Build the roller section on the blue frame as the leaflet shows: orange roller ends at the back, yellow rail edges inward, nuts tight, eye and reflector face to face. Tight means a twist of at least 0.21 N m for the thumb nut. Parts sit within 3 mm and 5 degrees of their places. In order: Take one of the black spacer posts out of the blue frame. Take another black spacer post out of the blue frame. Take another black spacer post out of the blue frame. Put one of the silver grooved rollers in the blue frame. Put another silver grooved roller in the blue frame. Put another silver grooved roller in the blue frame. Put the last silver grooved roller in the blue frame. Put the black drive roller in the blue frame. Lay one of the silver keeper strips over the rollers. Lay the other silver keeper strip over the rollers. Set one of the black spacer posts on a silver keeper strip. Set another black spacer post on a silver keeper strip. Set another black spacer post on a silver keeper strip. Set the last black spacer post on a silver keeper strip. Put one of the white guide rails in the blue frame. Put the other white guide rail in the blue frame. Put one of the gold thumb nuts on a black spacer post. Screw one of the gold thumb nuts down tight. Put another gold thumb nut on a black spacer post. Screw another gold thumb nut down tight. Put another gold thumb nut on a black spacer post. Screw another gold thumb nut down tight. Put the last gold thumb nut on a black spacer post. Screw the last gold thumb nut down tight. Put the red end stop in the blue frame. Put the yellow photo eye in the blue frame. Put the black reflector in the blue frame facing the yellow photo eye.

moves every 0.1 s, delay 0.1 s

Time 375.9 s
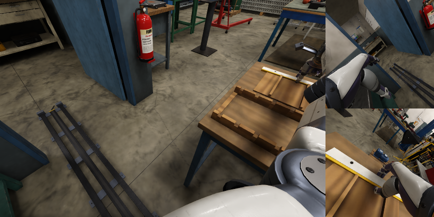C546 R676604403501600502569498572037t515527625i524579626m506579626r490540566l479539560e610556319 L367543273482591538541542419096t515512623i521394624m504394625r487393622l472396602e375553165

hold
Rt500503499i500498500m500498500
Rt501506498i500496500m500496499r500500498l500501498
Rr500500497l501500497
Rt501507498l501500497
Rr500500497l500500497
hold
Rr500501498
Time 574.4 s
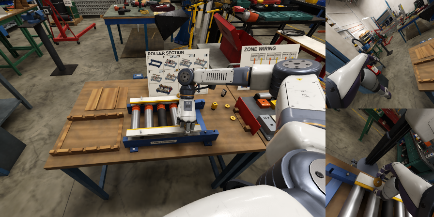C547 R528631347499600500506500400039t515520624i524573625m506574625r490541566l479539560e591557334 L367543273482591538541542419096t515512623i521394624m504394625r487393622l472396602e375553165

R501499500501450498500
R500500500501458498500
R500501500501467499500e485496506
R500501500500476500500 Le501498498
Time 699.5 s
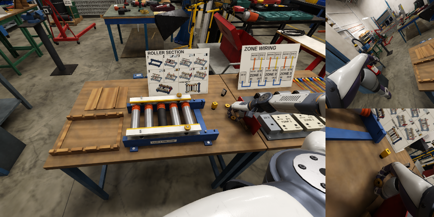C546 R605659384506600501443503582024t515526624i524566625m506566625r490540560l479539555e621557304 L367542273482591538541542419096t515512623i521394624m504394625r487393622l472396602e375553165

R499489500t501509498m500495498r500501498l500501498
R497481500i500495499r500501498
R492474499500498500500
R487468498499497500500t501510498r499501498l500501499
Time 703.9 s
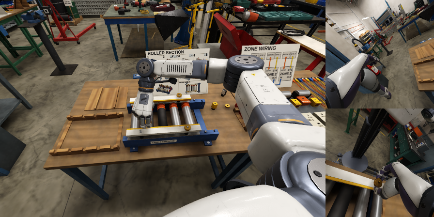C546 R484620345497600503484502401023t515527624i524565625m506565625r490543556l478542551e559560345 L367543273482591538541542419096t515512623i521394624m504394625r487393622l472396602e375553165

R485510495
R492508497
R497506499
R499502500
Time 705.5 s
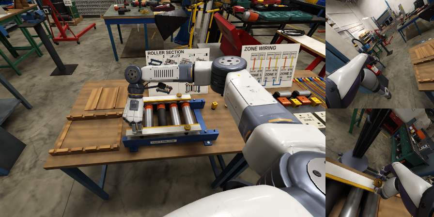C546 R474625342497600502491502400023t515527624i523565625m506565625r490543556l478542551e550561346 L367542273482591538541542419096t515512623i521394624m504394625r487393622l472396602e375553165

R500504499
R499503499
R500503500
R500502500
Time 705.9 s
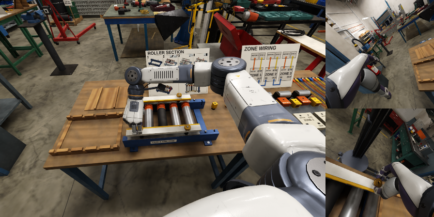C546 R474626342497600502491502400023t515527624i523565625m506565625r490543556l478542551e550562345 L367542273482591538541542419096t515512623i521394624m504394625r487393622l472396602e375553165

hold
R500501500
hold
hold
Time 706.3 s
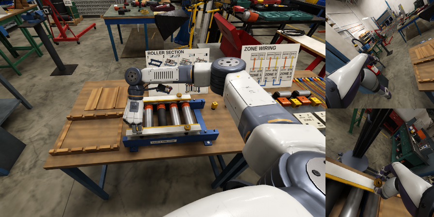C546 R474626342497600502491502400023t515527624i523565625m506565625r490543556l478542551e550562346 L367542273482591538541542419096t515512623i521394624m504394625r487393622l472396602e375553165

hold
hold
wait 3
R500501500
R499503500500500499500
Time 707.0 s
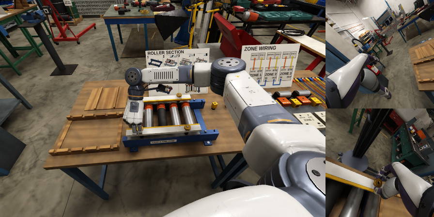C546 R474627342497600502491502400023t515527624i523565625m506565625r490543556l478542551e550562345 L367542273482591538541542419096t515512623i521394624m504394625r487393622l472396602e375553165

R499504500499500499500
R498505500499500498500
R499504500
R499505500499500499500
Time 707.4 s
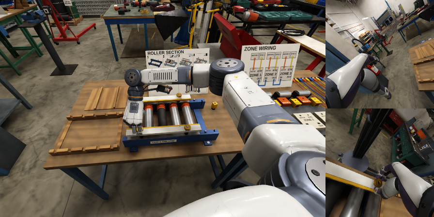C546 R474628342498600501491501400023t515527624i523565625m506565625r490543556l478542551e549563345 L367542273482591538541542419096t515512623i521394624m504394625r487393622l472396602e374553165

hold
R498502501499500499500t500509498m501496499
hold
Rt499510498i499493499
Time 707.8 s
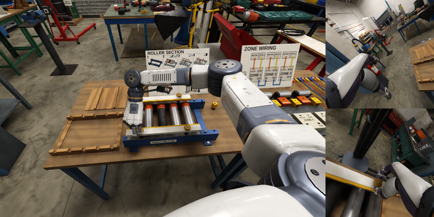C546 R474629342500600500491500400023t515527624i524566625m506565625r490543556l478542551e548564345 L367542273482591538541542419096t515512623i521394624m504394625r487393622l472396602e374553165

hold
hold
hold
R499500500500507500500t499515496i499491497m499493498
R499500501500517500500t500516496
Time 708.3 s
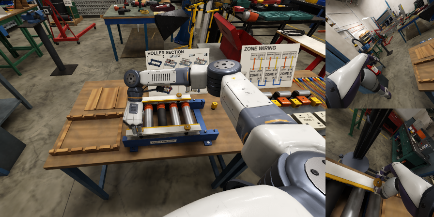C546 R474629342500600500491500400023t516527624i524566626m507565625r490543556l478542551e547564345 L367542273482591538541542419096t515512623i521394624m504394625r487393622l472396602e374553165

R500500501500527501500t500517495i498489496m499491497
R500501501501535501500i498490497
R500501500501544500500e541495496
R500501500500551500500 Le500500500
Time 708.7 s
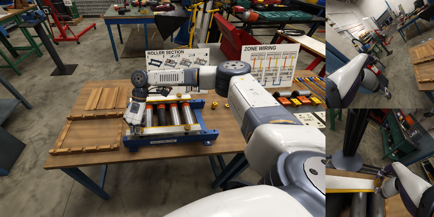C546 R474629342500600500460500408022t514528624i524565625m506565625r490543556l478542551e556565345 L367542273482591538541542419096t515512623i521394624m504394625r487393622l472396602e374553165

R500501500500554501500
R500500501500553501500e534482492
R500500501500545501500
R499501501500537501500t503517495m500492497e512480497
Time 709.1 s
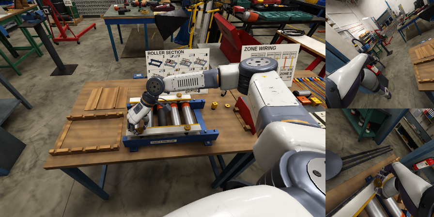C546 R474630342501600501410501457022t514527624i524565625m506565625r490543556l478542551e572560342 L367543273482591538541542419096t515512623i521394624m504394625r487393622l472396602e375553165

R499501501500532500500 Le499503502
R499501501499531500500e502485500
R500501500499532500500
R500501500500532500500
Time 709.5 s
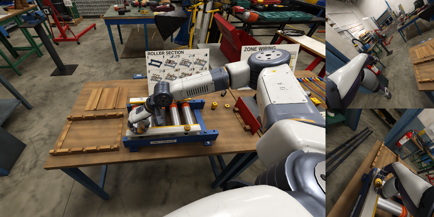C546 R474630342500600500400500503022t514527624i524564625m506564625r490543556l478542551e575554341 L367543273482591538541542419096t515512623i521394624m504394625r487393622l472396602e375553165

R500501500500535500500
R500501500500542500500
R499501500500549500500e481521505
R499501500501553500500
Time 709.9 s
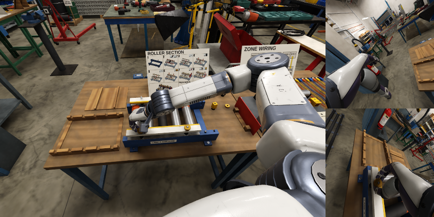C546 R474630342500600499413501549022t514527624i524564625m506564625r490543556l478542551e575558341 L367543273482591538541542419096t515512623i521394624m504394625r487393622l472396602e375553165

R499501500501554500500e458518509
R499501501500555499500t505518495
R499501501500555499500
R500500500500555499500e448519501
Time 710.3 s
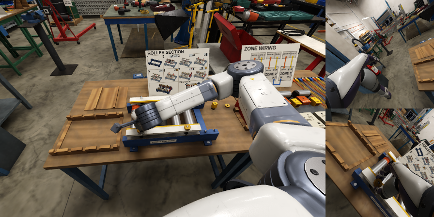C546 R474629342499600500467500594022t513527624i524564625m506564625r490543556l478542551e561565344 L367542273482591538541542419096t515512623i521394624m504394625r487393622l472396602e374553166

R499501500500553499500e449504501
R499501500500547498500e453489501
R499501500500540498500e461481500
R499501500500530499500e471483500 Le500499499
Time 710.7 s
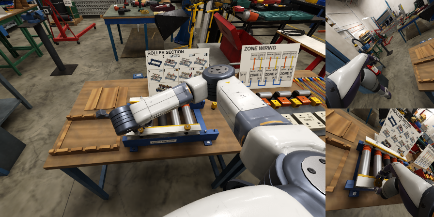C546 R474629342499600500536500593022t514527624i524564625m506564625r490543556l478542551e543567345 L367542273482591538541542419096t515512623i521394624m504394625r487393622l472396602e374553166

R499501500499522499500e480487499
R499500500499512499500 Le499503502
hold
hold
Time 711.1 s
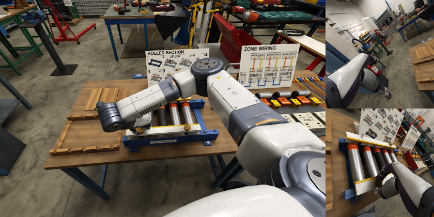C546 R474630342499600501564500577022t514527624i524564625m506564625r490543556l478542551e535563345 L367542273482591538541542419096t515512623i521394624m504394625r487393622l472396602e375552165

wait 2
Rt503508498i499496499m500496499
Rt500499500i500501500m500501500
Rt500498500i500502500m500502500
R499501500t500496500i500504500m500504500
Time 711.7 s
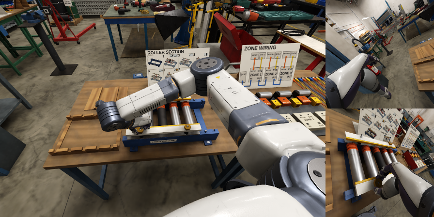C546 R474629342499600501564500576024t514526624i523565625m506565625r490543556l478542551e534562345 L367542273482591538541542419096t515512623i521394624m504394625r487393622l472396602e374552165

R499501500t501493500i500508500m500508500r500499502l500499502
Rm500509500r500499504l500499503
Rt501497500m500505500r500498507l501498506
Rt501500500m500501500l500499504
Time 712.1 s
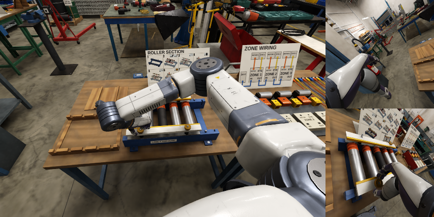C547 R474629342500600500564500577039t514519624i524573625m506574625r490541558l478541553e534562344 L367542273482591538541542419096t515512623i521394624m504394625r487393622l472396602e375552165

R500500500500494500500e500488501
R500500500500486500500r500500502l500500502e502478502
R501500500500475500500r500500502
R501500499500466500500r500500502e520482503
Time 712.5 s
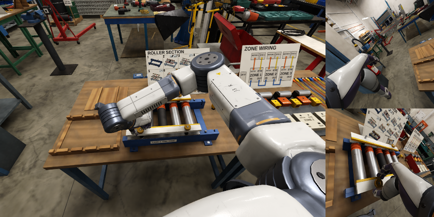C547 R474629342500600500558500582039t515520624i524574625m506574625r490540563l478540557e535559345 L367542273482591538541542419096t515512623i521394624m504394625r487393622l472396602e375552165

R501499500500456500500r500500502l500500501 Le500500500
R501499500500447500500r500500502l500500501
R502501500500442500500l501499502
R500498501500440500500e555485497
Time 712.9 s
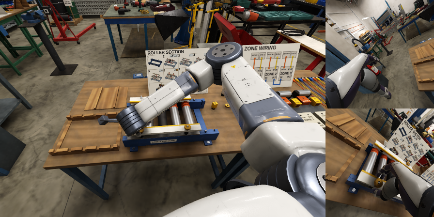C546 R474629342500600500505500600039t515520624i524574625m506574625r490540565l478540558e545552346 L367542273482591538541542419096t515512623i521394624m504394625r487393622l472396602e375552165

R501499500500441500500 Le500500500
R501500499500440501500e546481491
R501501499499444501500
R499498501499448501500
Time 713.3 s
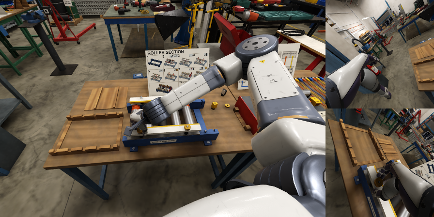C546 R474630341501600500423500564039t515520624i524574625m506574625r490540566l479539560e565547344 L367542273482591538541542419096t515512623i521394624m504394625r487393622l472396602e375553165

R499500501499455501500e491459495
R499499502500468501500
R499498503500480501500e476464496
R500500501499487500500e478474496
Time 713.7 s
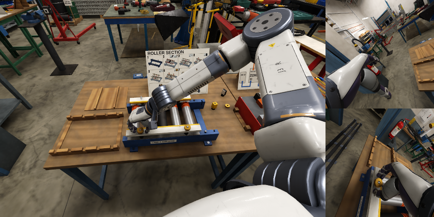C547 R475630341500600500402500518039t515520624i524574625m506574625r490540566l479539560e565533342 L367543273482591538541542419096t515512623i521394624m504394625r487393622l472396602e375553165

R500500502500489500500e485485497
R500500502500489500500
R499500501500489500500
R500500500500488500500
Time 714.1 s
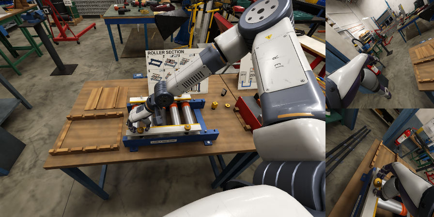C546 R475629342500600500400500499039t515520624i524574625m506574625r490540566l479539560e560526341 L367542273482591538541542419096t515512623i521394624m504394625r487393622l472396602e375552165

R501500500500488500500
R501500500500488500500
R500500500500488500500e513528502
R499500500500478500500e512541502
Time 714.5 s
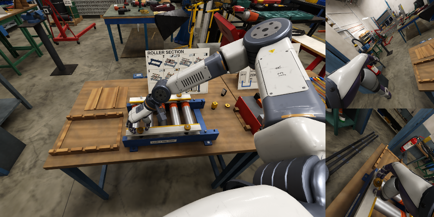C547 R474629342500600500401500485039t515520624i524574625m506574625r490540566l479539560e567538342 L367542273482591538541542419096t515512623i521394624m504394625r487393622l472396602e374552165

R499501501500467500500e505550503
R500501501500457500500
R500500501500450500500
R499500499500444500500e459517507
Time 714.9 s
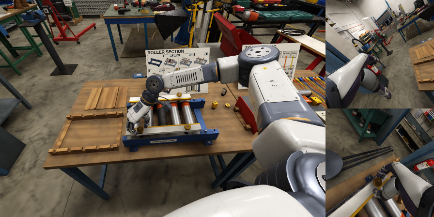C547 R474629342501600501415501447039t515520624i524574625m506574625r490540566l479539560e568553343 L367541273482591538541542419096t515512623i521394624m504394625r487393622l472396602e374552166

R499500498499441500500
R499500499500440500500e445504504
R499501500500440499500 Le500500500
R499500501501441499500e445494498
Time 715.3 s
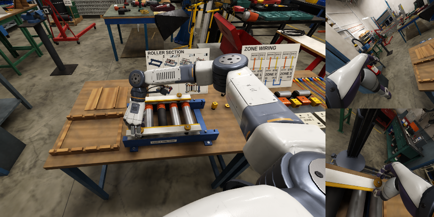C546 R475630342499600500487500401039t515520624i524574625m506574625r490540566l479539560e551560346 L367543273482591538541542419096t515512623i521394624m504394625r487393622l472396602e375553165

R500501500501448499500e454491497 Le499503502
R500499501501456499500
R500501501501467499500
R499499501501476499500
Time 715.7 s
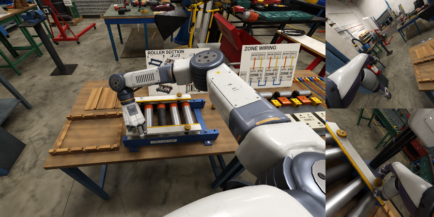C546 R475629342499600499546500411039t515520624i524574625m506574625r490540566l479539560e534557345 L367542273482591538541542419096t515512623i521394624m504394625r487393622l472396602e375552165

R500500501501488499500
hold
hold
Rt500501500i500499500m500499500
Rt500504500i500495500m500495500
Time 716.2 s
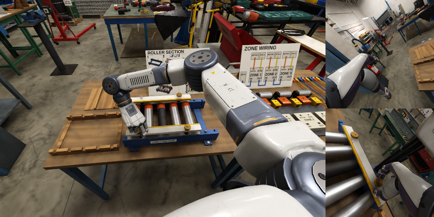C546 R474629342500600500564500423039t515520624i524574625m506574625r490540566l479539560e529557344 L367542273482591538541542419096t515512623i521394624m504394625r487393622l472396602e375552165

hold
Rt500504500i500495500m500495500
Rt500503500i500495500m500495500
Rt500503501i500499500m500499500
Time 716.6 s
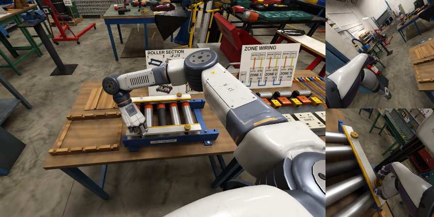C546 R474629342500600500564500423030t515524624i524569626m506569626r490540566l479539560e529557344 L367542273482591538541542419096t515512623i521394624m504394625r487393622l472396602e375552165

Rt500503501
Rt500504500
Rt500506500
Rt500506500
Rt500501499i500498499m500498499
Rt500507498i499494499m500495499r500500499l500500499
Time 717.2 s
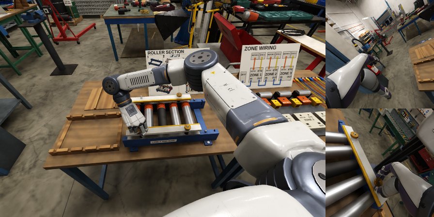C546 R474629342500600500564500423025t515529625i524569625m506569626r490540566l479539560e529557344 L367542273482591538541542419096t515512623i521394624m504394625r487393622l472396602e375552165

Rt501513495i499491498m500492497r500500497l500500497
Rt501517495i499490498m500491497
R500500500r500500497l501500497
R500500500500505500500m500491497r500500497l501501497
R501500500500512500500e507498501
R501500500500523500500r500500497l500500498 Le500500500
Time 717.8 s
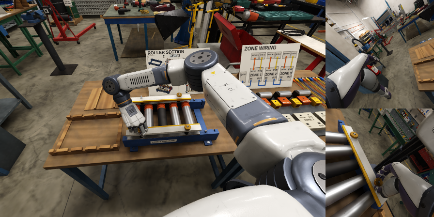C546 R474629342500600500562500422023t515530624i524567625m506568625r490540562l479539556e530557344 L367542273482591538541542419096t515512623i521394624m504394625r487393622l472396602e375552165

R501501500500533500500t503517495r500500497l500500498e522501504
R500501500500542501500 Le498505503
R500500501500549501500r500501497l500501498
R500500500500554501500
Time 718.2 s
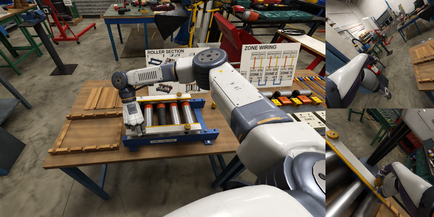C546 R474628342500600500533500406022t515530624i524567625m507567625r490540559l479540553e537556345 L367541273482591538541542419096t515512623i521394624m504394625r487393622l472396602e374552166

R501500500500555500500e551500500
R500500500500556500500 Le500500500
R500501500500556501500m499492498r500501499l500501499
R500500500500554501500
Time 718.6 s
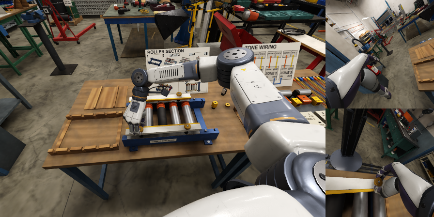C547 R474628342501600501453501412022t516530624i525567625m507567625r490541557l479540552e556555346 L367541273482591538541542419096t515512623i521394624m504394625r487393622l472396602e374552166

R500501500500551501500
R500501500500545501500t500517495m500493498r499501499e522477494
R499501500500535501500
R498501500500527500500e498469498
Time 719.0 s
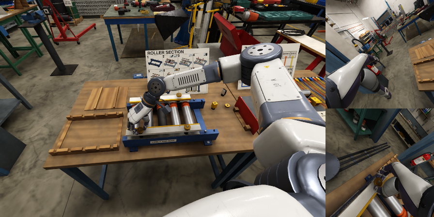C546 R475629342501600500407501462022t516530624i524567625m506567625r490542556l478541551e570550343 L367542273482591538541542419096t515512623i521394624m504394625r487393622l472396602e374553165

R499501501500523500500
R499501501500522500500e490472499
R499501500500522500500e495486499
R499501500500523500500
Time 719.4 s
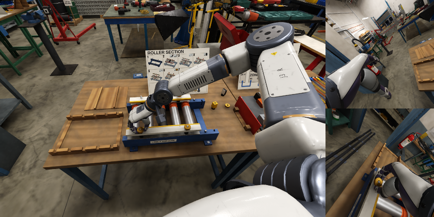C546 R475629342500600500400500492022t515529624i524567625m506567625r490542556l478541551e569539342 L367542273482591538541542419096t515512623i521394624m504394625r487393622l472396602e374552165

R499501500500525500500
R499501501500525500500
R499501501500526500500
R499501501500535499500t504517494m500493497r500501500
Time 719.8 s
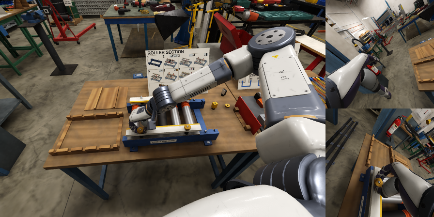C546 R475629341500600500403500524022t514529624i524566625m506567625r490542556l478541551e571543342 L367542273482591538541542419096t515512623i521394624m504394625r487393622l472396602e374552165

R498501502500546499500e485525506
R498501502501554500500
R499500502501557500500e458518509
R499500502501557500500
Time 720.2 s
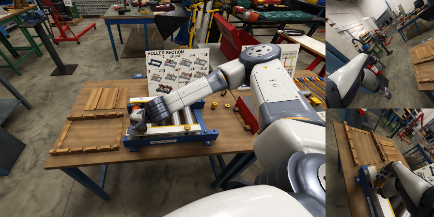C546 R474630342500600499434500575022t515529624i524566625m506566625r490543556l478541551e567553344 L367542273482591538541542419096t515512623i521394624m504394625r487393622l472396602e375553165

R499500502500557499500e447516505
R499500502500557499500
R499501502500556498500e449515499
R500501501500551498500e454501498
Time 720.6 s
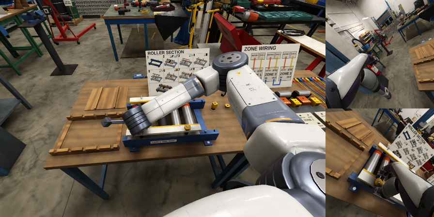C546 R474630342498600500504501600022t515528624i524565625m506566625r490543556l478541551e549560346 L367542273482591538541542419096t515512623i521394624m504394625r487393622l472396602e375553165

R500500501500544498500i498494498m500495498e460486497
R500500501500535498500e469482497 Le500500500
R500500501500526499500e477485497
R500500501500515499500
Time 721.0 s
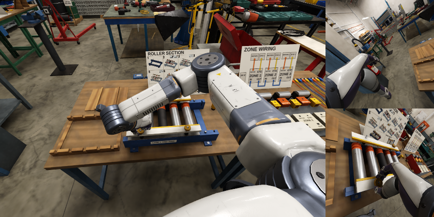C546 R474631342499600500560500580023t514528624i523566625m506566625r490543556l478541551e534558345 L367543273482591538541542419096t515512623i521394624m504394625r487393622l472396602e375553165

R500500502499507499500
R500500502499502499500t505518495
hold
hold
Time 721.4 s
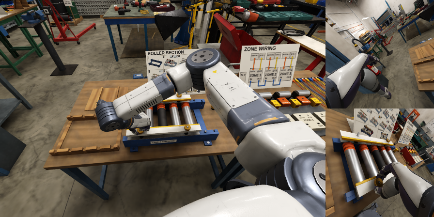C546 R474630342499600501571500571023t514529624i523566625m506567625r490543556l478541551e531556345 L367543273482591538541542419096t515512623i521394624m504394625r487393622l472396602e375553165

Rt503511497i500496499m500496499
Rt500502500i500499500m500499500
Rt500498500i500502500m500502500
Rt500496500i500504500m500504500
Rt500494500i500507500m500507500r500499501l500499501
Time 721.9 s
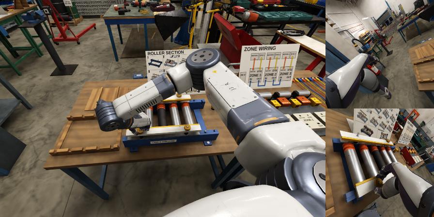C546 R474630342499600501571500571025t514527624i524567625m506567625r490543556l478541551e531556345 L367543273482591538541542419096t515512623i521394624m504394625r487393622l472396602e375553165

Rt501494500i500505500r500500503l501498503
R501500499m500503500r500499504l500498505
Rt501498500r500499503
R501500499500497500500r500497504
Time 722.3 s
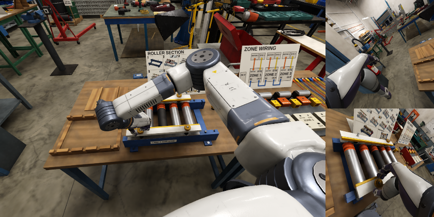C546 R474630342500600500571500571038t514520624i523573625m506574625r490542560l478539555e531556344 L367543273482591538541542419096t515512623i521394624m504394625r487393622l472396602e375553165

R500500500500489500500r500498504l501500502
R500500500500480500500e508490502
R500500500500470500500r500500502l501500502
R501500500500461500500r500500502l500500502
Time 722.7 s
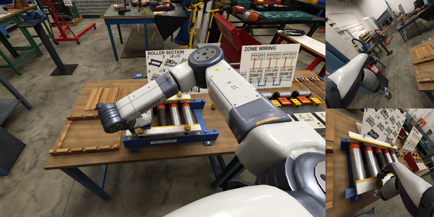C547 R474630342500600500557500582038t515520624i523573625m506574625r490540564l479539557e533554345 L367543273482591538541542419096t515512623i521394624m504394625r487393622l472396602e375553165

R501500500500453500500e531483503
R501500500500447500500l500500502
R500499500500445500500e544482500
R501499500500445500500
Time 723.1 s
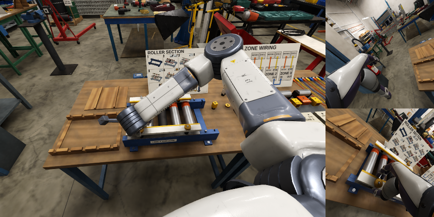C546 R474629342500600500494500600038t515520624i523573625m506574625r490540565l479539559e544547346 L367542273482591538541542419096t515512623i521394624m504394625r487393622l472396602e374553166

R501500500500445500500e548484495
R501500500499445500500e548493493
R500499501499446501500
R500499502499452501500
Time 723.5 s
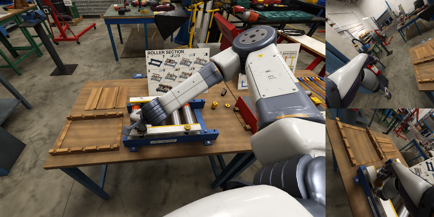C546 R475630342502600500427501568038t515520624i523573625m506574625r490540566l479539560e562542344 L367542273482591538541542419096t515512623i521394624m504394625r487393622l472396602e374553166

R499499502500467502500
R499499501500480501500
R499500500500488500500
R500500501500489500500e490482498
